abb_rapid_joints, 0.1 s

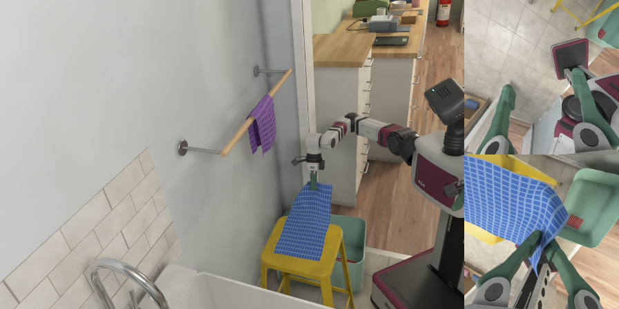R joints 4 83 126 91 -81 -104, 382 -375 715, 18 23 -96, -61 -74 -29, 2. L joints 16 147 99 -31 98 -170, 269 288 1012, 0 0 -100, 0 -100 0, 100. Torso joints 487. Camera 1024 827 1799, -21 -82 -54, -93 34 -15
T_ROB_R: MoveAbsJ [3.9,83.1,126.0,90.9,-80.7,-103.6], vmax, fine, tool0;
T_ROB_R: g_MoveTo 1.9;
T_ROB_L: MoveAbsJ [16.3,146.7,99.0,-31.5,97.8,-170.1], vmax, fine, tool0;
T_ROB_L: g_MoveTo 100.0;
Set_torso [487.1];

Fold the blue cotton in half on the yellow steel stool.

T_ROB_R: MoveAbsJ [4.0,83.2,126.0,91.0,-80.8,-103.7], vmax, fine, tool0;
T_ROB_R: g_MoveTo 0.0;
T_ROB_L: MoveAbsJ [16.5,146.6,99.1,-31.6,97.9,-170.0], vmax, fine, tool0;
